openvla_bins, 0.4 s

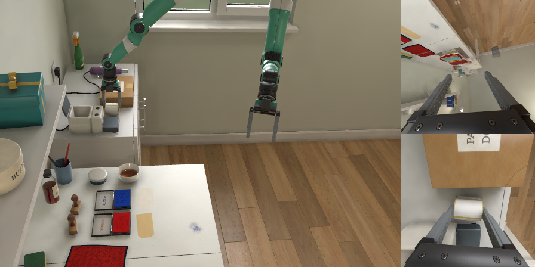R -446 -142 2078, -6 81 58, 100 4 4, 64. L 217 11 1483, -19 91 -36, 98 16 -12, 80. Base. Camera 1169, 6 -81 -58

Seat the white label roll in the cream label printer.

111 119 121 128 143 147 184 128 128 128 128 128 128 255 128 128 128
